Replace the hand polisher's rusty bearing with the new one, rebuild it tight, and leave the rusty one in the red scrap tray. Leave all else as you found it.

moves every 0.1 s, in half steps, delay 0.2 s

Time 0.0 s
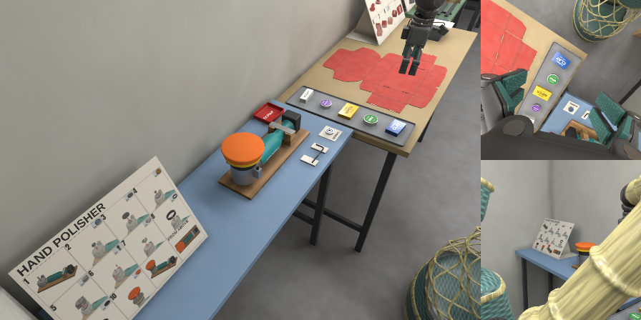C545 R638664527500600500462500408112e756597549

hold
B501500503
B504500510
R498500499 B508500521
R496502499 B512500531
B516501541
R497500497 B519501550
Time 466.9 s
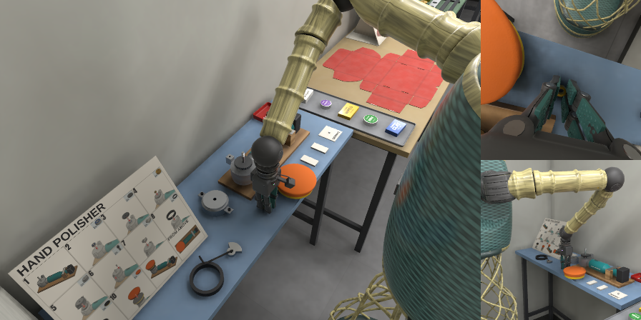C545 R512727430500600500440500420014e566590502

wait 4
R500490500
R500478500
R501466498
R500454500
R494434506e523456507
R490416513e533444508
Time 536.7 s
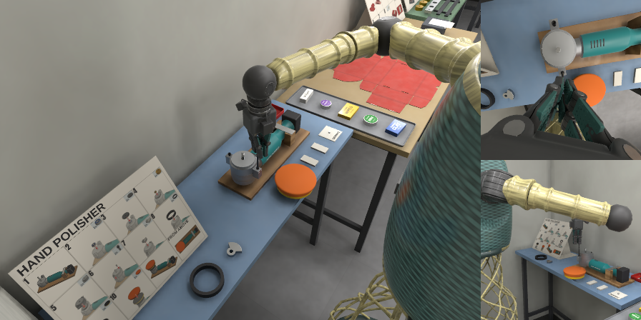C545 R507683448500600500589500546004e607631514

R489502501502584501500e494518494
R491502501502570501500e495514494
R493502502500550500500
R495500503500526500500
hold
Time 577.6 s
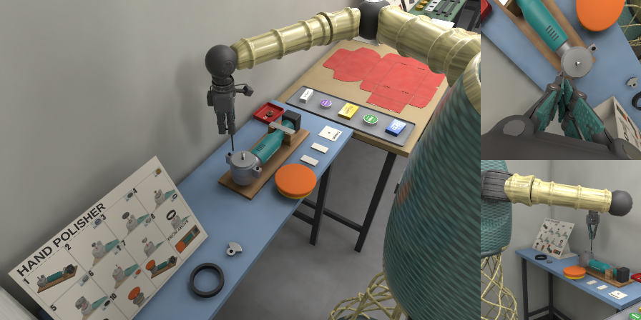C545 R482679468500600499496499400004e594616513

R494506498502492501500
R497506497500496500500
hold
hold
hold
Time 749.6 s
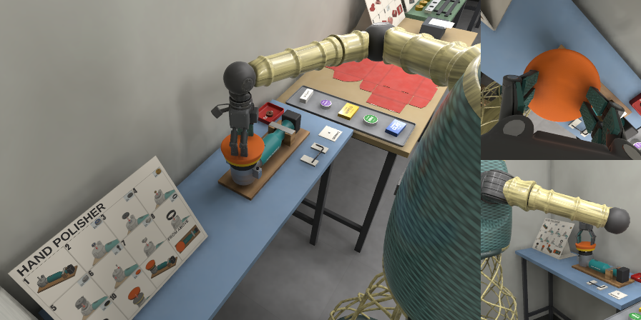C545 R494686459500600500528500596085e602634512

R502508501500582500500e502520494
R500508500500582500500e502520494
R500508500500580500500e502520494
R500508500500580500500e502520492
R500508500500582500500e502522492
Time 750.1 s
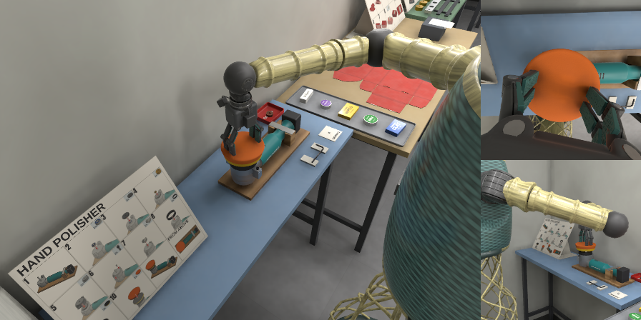C545 R494686459500600500586500552085e603639511

R500508500500582500500e502520492
R500508500500580500500e502522492
R500508500500578500500e502522492
R500508500500564500500e502518494
R500506500500546500500e501514496
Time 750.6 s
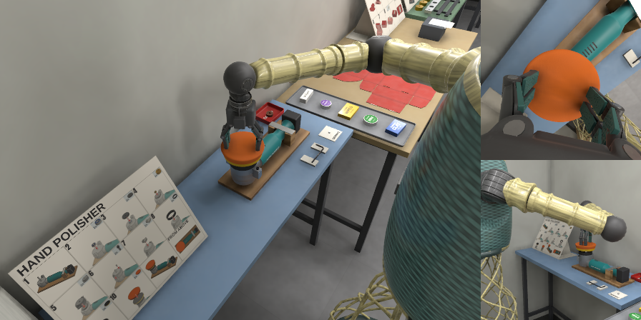C545 R494686459500600500598500480085e603643509

R500506500500526500500
hold
hold
R500502500
R500496500500498500500
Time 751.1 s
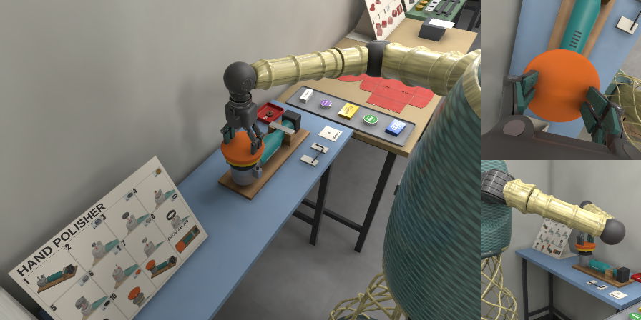C545 R494686459500600500585500447085e603646508

R500492500500480500500
R498492499500456500500
R499494497500430500500e498484506
R499498497500410500500e498482506
R500500500500400500500e500478506
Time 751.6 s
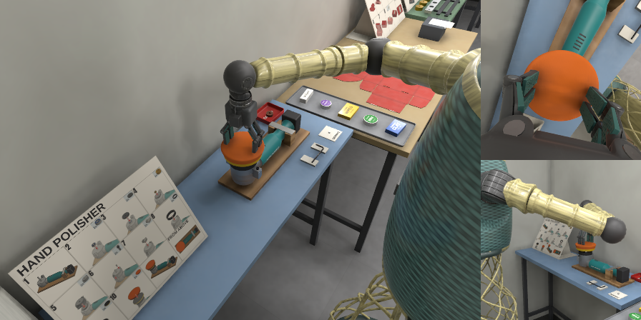C545 R494686459500600500590500456085e603644509

R502500501500398500500e500478506
R500498500500398500500e500478506
R501498498500398500500e500480506
R499498497500398500500e500480506
R499500497500398500500e498480506
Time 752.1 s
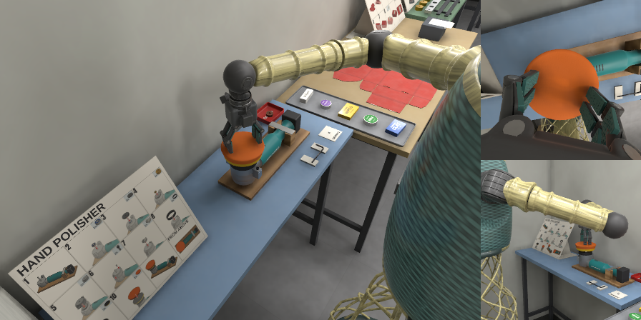C545 R494685459500600500587500549085e603638510

R500500500498398499500e498480506
R500498500498398499500e500482506
R498498499500398500500e498482506
R499500497500398500500e499482504
R501500498500398500500e499482504
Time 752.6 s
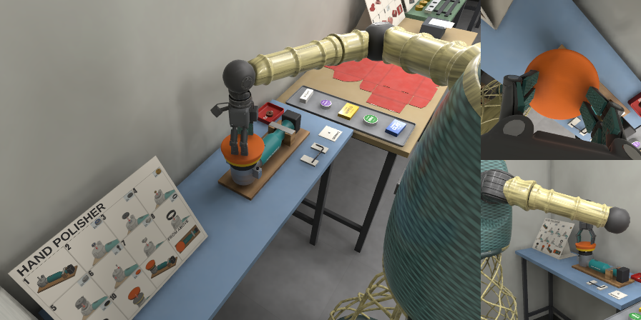C545 R494685459500600500510500600085e602633512

R500500500500398500500e501484504
R500500500500398500500e499486504
R498498499500398500500e499482504
R501500498500398500500e499484504
R500500500498400499500e499484504
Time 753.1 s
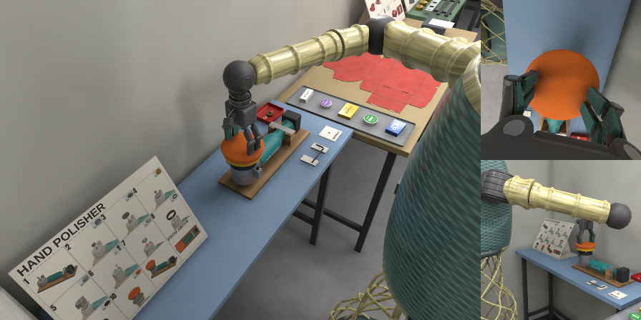C545 R494685459500600500424500565085e602628513

R498498499498400499500e499486504
R498498499500398500500e497484503
R500500500500398500500e499486502
R500500500500398500500e499486502
R501500498500398500500e499486502
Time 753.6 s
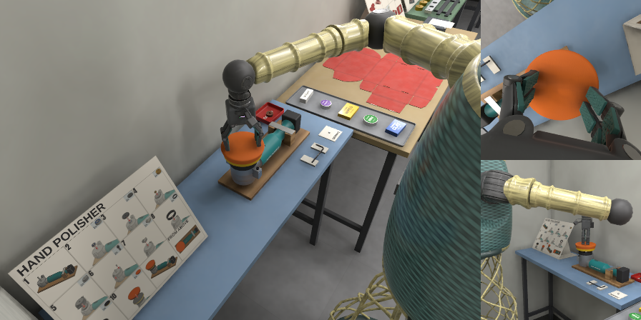C545 R494685459500600500403500475085e601624514

R501500498500398500500e499486504
R501498498500398500500e499486504
R501500498500402500500e499488502
R500498500500420500500e499488502
R500500500500442500500e500492500
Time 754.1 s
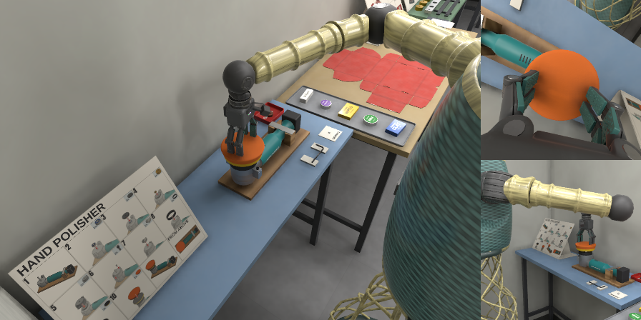C545 R494685459500600500465500406085e601620515

R499506497500468500500
R498508499
R501512498
R500506500
R500508500
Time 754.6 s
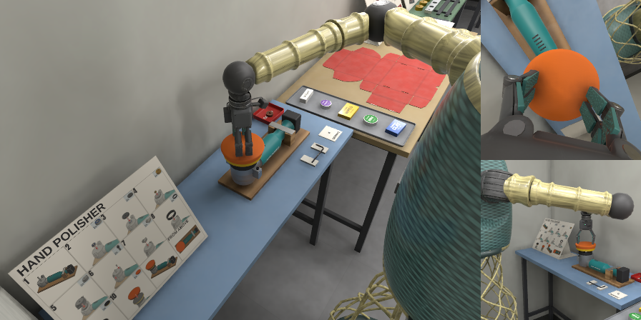C545 R494686459500600500510500401085e600619515

R500508500500504500500
R500508500500518500500
R500508500500536500500
R500508500500556500500e501514498
R500508500500572500500e503518499
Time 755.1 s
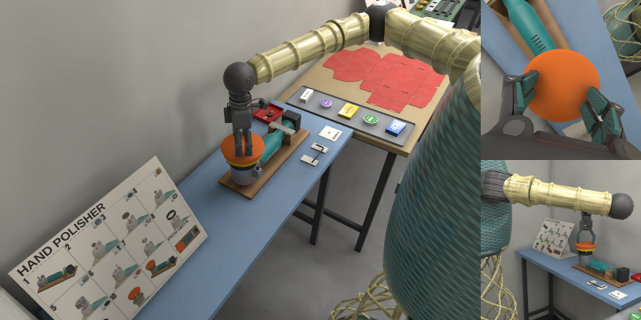C545 R494687459500600500505500400085e600619515

R500508500500580500500e503518499
R500508500500582500500e503516497
R502508501500582500500e503514497
R502508501500582500500e503514497
R503508499500582500500e503516499
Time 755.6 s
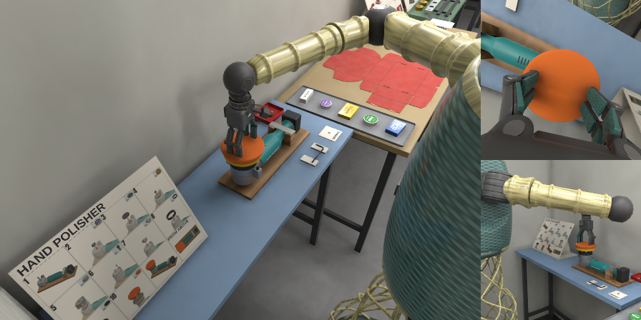C545 R494687459500600500445500416085e601622514

R503508499500580500500e503516499
R503508499500580500500e503516497
R502508501500582500500e503516497
R501508498500582500500e501516496
R501508498500582500500e501516496
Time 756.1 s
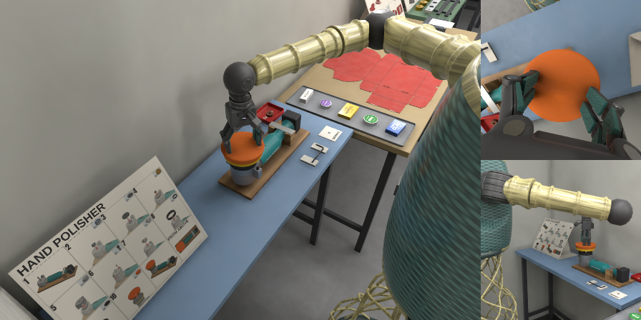C545 R494687459500600500403500476085e601625514

R501508498500580500500e503516497
R503508499500580500500e503518497
R503508499500582500500e503518497
R500508500500582500500e503516497
R500508500500580500500e503516497
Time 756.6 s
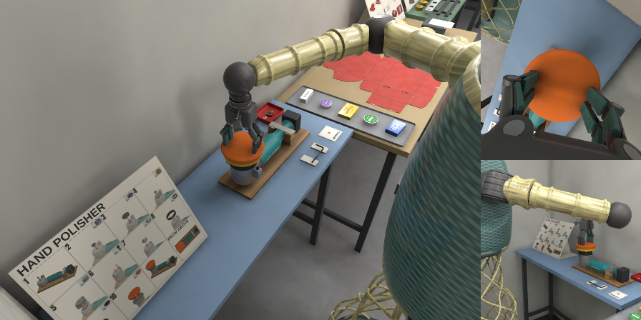C545 R494687459500600500412500548085e602629513

R502508501500580500500e503518497
R503508499500582500500e504518495
R501508498500582500500e502518494
R501508498500580500500e502518494
R500508500500580500500e501520496
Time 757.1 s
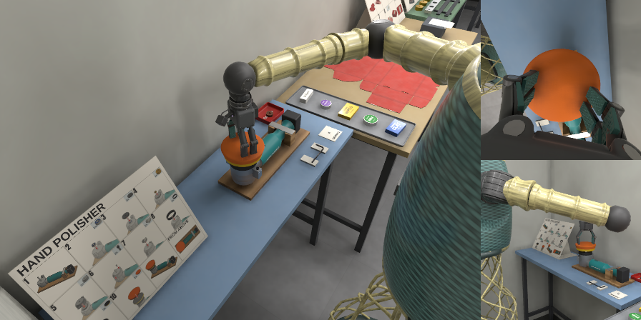C545 R494687459500600500469500595085e602632512

R500508500500582500500e501518496
R500506500500582500500e502520494
R500506500500582500500e502520492
R500508500500580500500e502518494
R500508500500580500500e502518494
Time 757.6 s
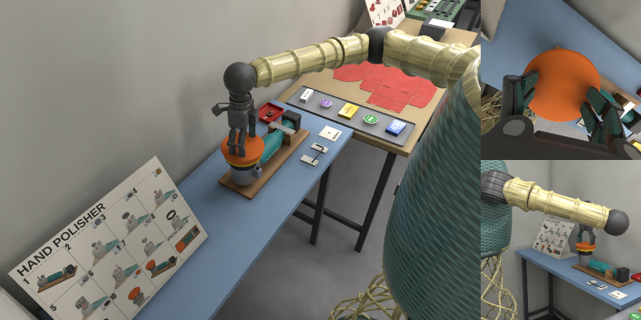C545 R494687459500600500542500591085e603637511

R500508500500582500500e502520494
R500508500500582500500e502520492
R500508500500582500500e502522492
R500508500500580500500e502522492
R500508500500580500500e502522492
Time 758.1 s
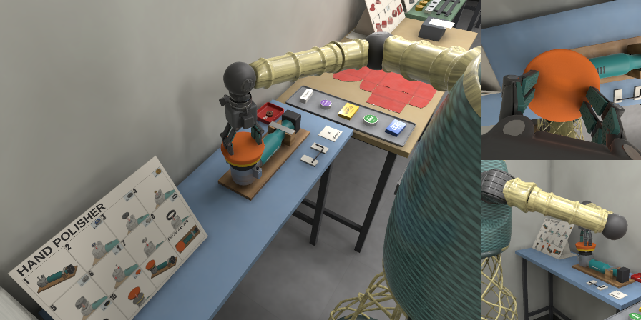C545 R494687459500600500592500539085e603641510

R500508500500582500500e502522492
R500508500500580500500e502522492
R500508500500564500500e502520492
R500508500500546500500
R500508500500526500500
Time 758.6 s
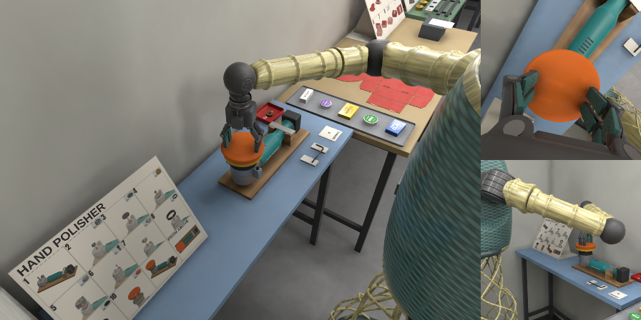C545 R494687459500600500594500466085e603646508

hold
hold
R500502500
R500498500500498500500
R500494500500480500500
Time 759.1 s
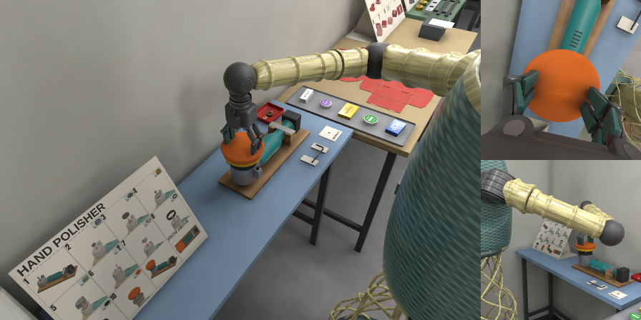C545 R494687459500600500585500447085e603647507

R501490498500456500500
R499492497500430500500e498484506
R499498497500410500500e498484506
R500500500500400500500e500480508
R500498500500398500500e500476508
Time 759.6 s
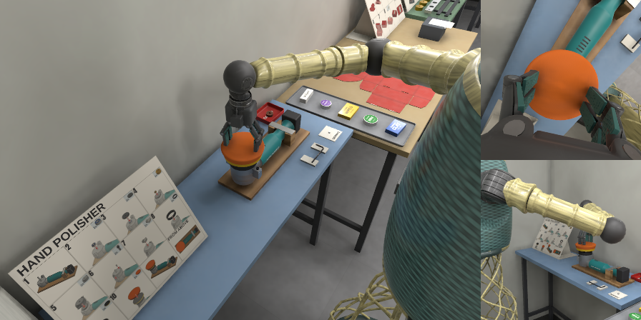C545 R494685459500600500597500476085e603644508

R500498500500398500500e500476508
R500500500500398500500e500478508
R500500500500398500500e500480506
R498498499498398499500e498480506
R499498497498398499500e498480506
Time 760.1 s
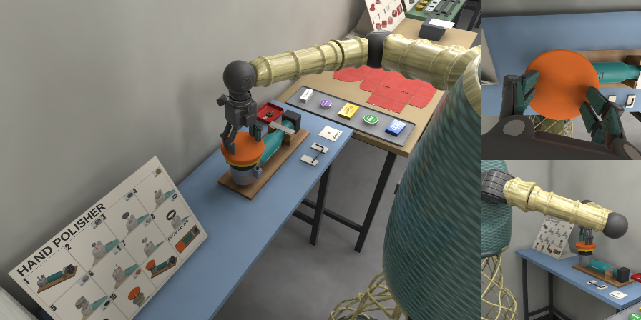C545 R494686459500600500576500565085e602639510

R501500498500398500500e500482506
R500500500500398500500e500480506
R500500500500398500500e501482504
R501500498500398500500e501482504
R501500498500398500500e499482504
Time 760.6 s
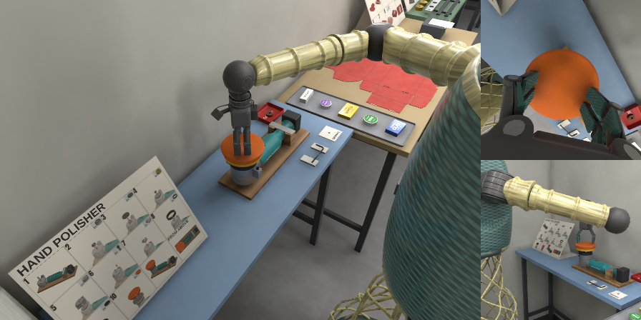C545 R494686459500600500490500600085e602633512

R498500499498398499500e499484504
R498500499498398499500e499484504
R498498499500398500500e499484504
R501498498500398500500e499484504
R501500498500400500500e499484504
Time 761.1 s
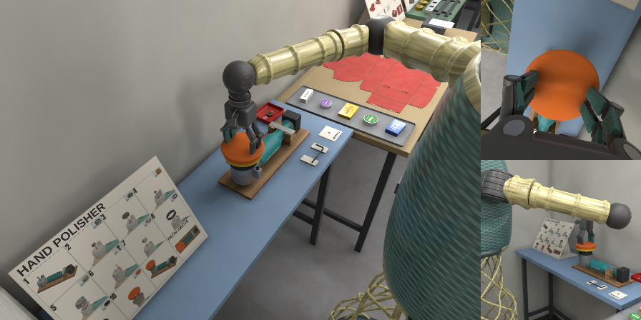C545 R494686459500600500413501549085e602629513

R500498500499400502500e501484504
R500498500500398500500e499484504
R500500500500398500500e497484503
R498500499500398500500e497486501
R499498497500398500500e497488501
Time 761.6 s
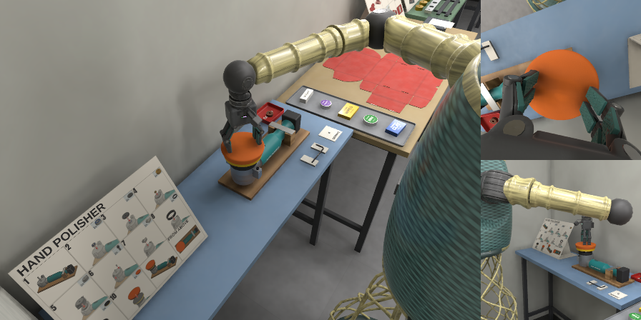C545 R494686459500600500410500457085e601624514

R499498497500398500500e497486501
R501502498500402500500e497488501
R500500500500420500500e499488502
R501500498500442500500e499494502
R501504498500468500500
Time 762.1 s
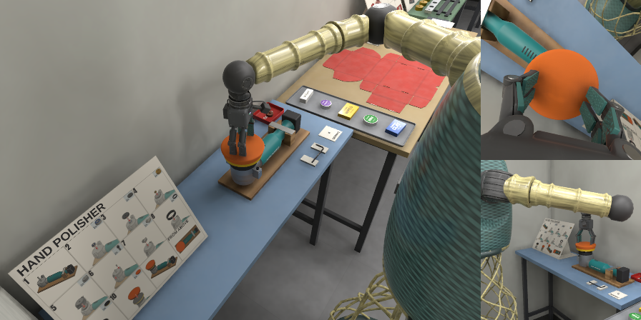C545 R494686459500600500482500402085e601620514

R501508498
R500508500
R500508500
hold
R501508498500504500500
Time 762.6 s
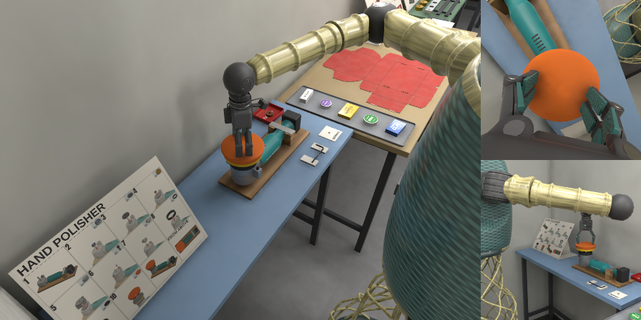C545 R494687459500600500510500401085e600620515

R501508498500518500500
R500508500500534500500
R500508500500556500500e503514499
R500508500500572500500e503518497
R502508501500580500500e503518497
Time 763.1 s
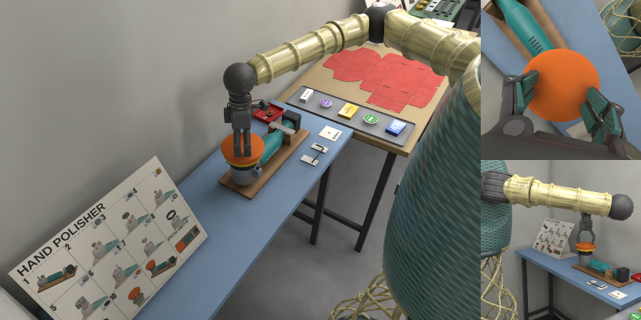C545 R494687459500600500498500400085e600620515

R502508501500582500500e503516497
R502508501500582500500e503516499
R502510501500582500500e503514499
R502510501500582500500e503516497
R502510501500580500500e503516497
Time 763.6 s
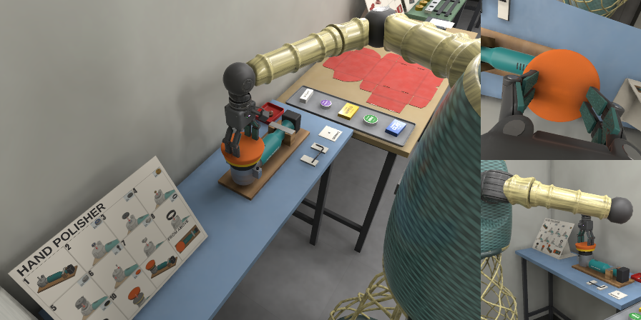C545 R494687459500600500433500426085e601623514

R502510501500580500500e503516497
R502510501500582500500e503518497
R503510499500582500500e503518497
R503510499500580500500e503518497
R503510499500580500500e503518497
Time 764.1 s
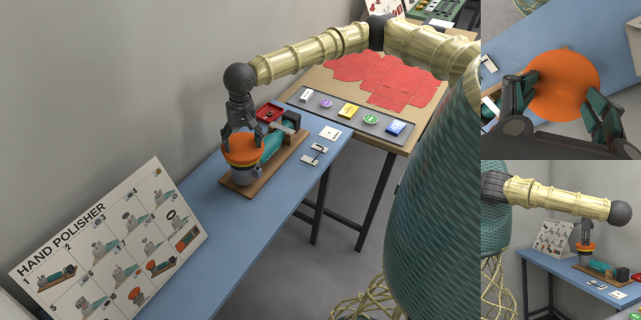C545 R494687459500600500400500491085e601627513

R503508499500582500500e504518495
R503508499498582499500e504518495
R503510499498580499500e503516497
R503510499501580498500e501518496
R502510501501580498500e502520494
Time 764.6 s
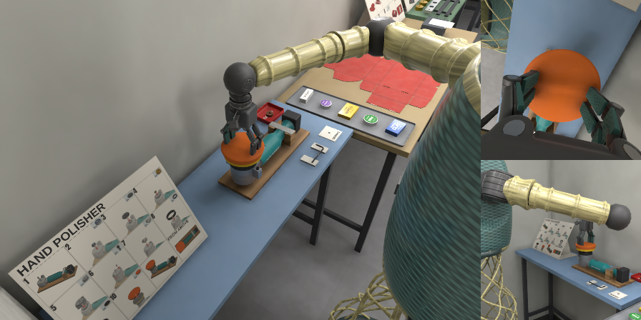C545 R494687459500600500421500561085e602630513

R500510500498582499500e504520495
R500510500500582500500e504520495
R501508498500580500500e502520494
R501508498500580500500e504518495
R500508500500582500500e504520495
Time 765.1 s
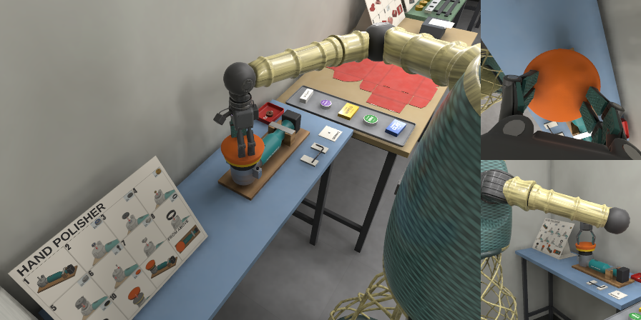C545 R494687459500600500483500599085e602634512

R500508500500582500500e502520494
R500508500500580500500e502520494
R500510500500580500500e504520495
R500510500500582500500e504520495
R500510500500582500500e502522492
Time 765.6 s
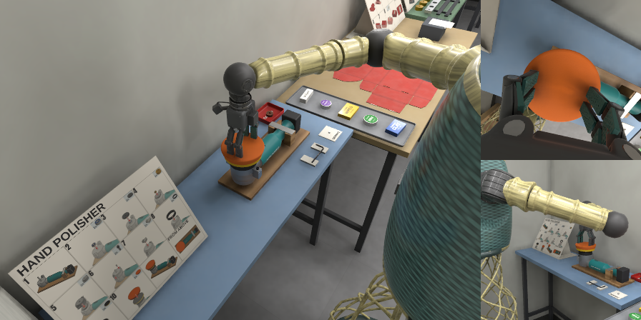C545 R494687459500600500548500588085e603639510

R500510500500582500500e502524492
R502510501500580500500e504524493
R502510501500580500500e502524492
R500510500500582500500e503522490
R500510500500582500500e503522490
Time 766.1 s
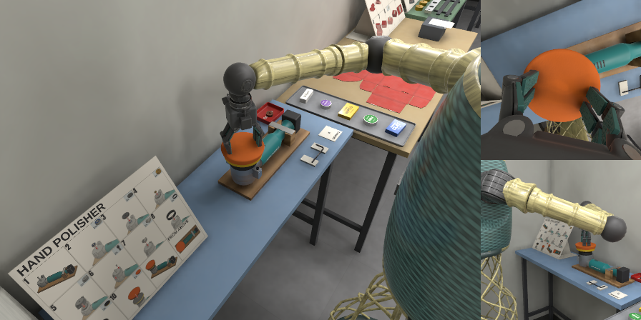C545 R494687459500600500597500525085e603644509

R500510500500578500500e503522490
R500510500500564500500e502522492
R502510501500546500500
R502510501500526500500
hold
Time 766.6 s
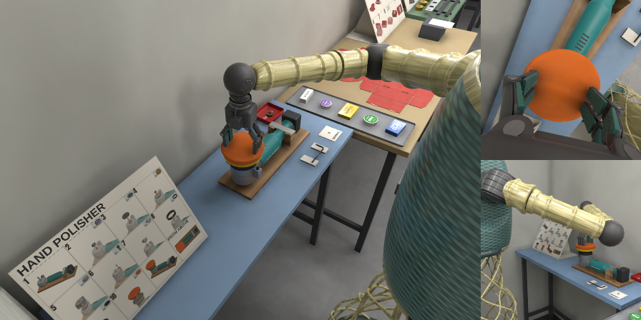C545 R494687459500600500590500457085e603648507

hold
R500504500
R500498500500498500500
R500494500500480500500
R500492500500458500500
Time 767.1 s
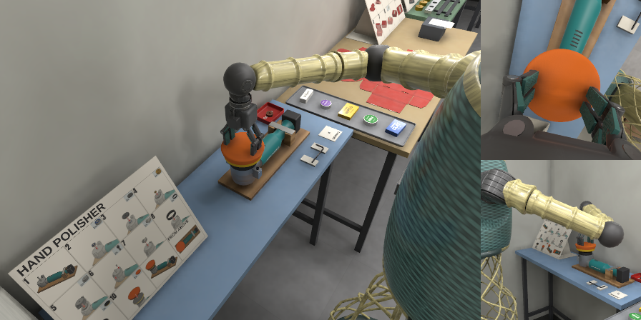C545 R494687459500600500585500447085e603649507

R500494500500430500500e498482506
R501496498500408500500e500482506
R501498498500400500500e500478508
R498500499500398500500e499476510
R500500500500398500500e500478508
